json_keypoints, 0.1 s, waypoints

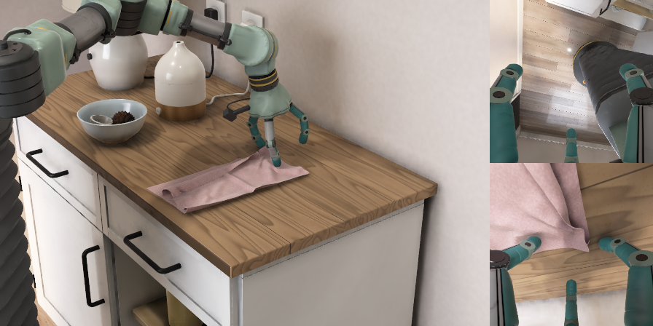R 508 -588 21, 12 -21 -97, 99 -1 12, 90, tips 0 -56 146, 45 26 146, -44 26 147. L 331 148 297, 0 0 -100, 0 -100 0, 142, tips 0 82 147, 71 -41 147, -71 -41 147. Camera -1073 -762 757, 89 14 -44, 15 -99 0
{"right": {"points": [493.6, -563.0, 137.9, 452.9, -587.5, 14.7, 562.5, -589.0, 28.2], "thumb": [0.0, -56.1, 146.3], "index": [45.4, 26.2, 146.4], "middle": [-44.3, 25.6, 146.6]}, "left": {"points": [331.2, 148.1, 417.4, 331.0, 67.1, 297.5, 330.9, 229.2, 297.4], "thumb": [0.0, 82.0, 146.6], "index": [71.1, -41.0, 146.5], "middle": [-71.1, -41.0, 146.5]}}

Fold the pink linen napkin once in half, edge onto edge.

{"right": {"points": [492.9, -563.0, 137.1, 453.4, -587.5, 13.6, 562.1, -588.4, 27.7], "thumb": [0.0, -52.7, 146.4], "index": [45.8, 26.6, 146.5], "middle": [-44.6, 25.9, 146.6]}, "left": {"points": [331.5, 148.1, 417.5, 331.4, 67.0, 297.5, 331.4, 229.1, 297.4]}}
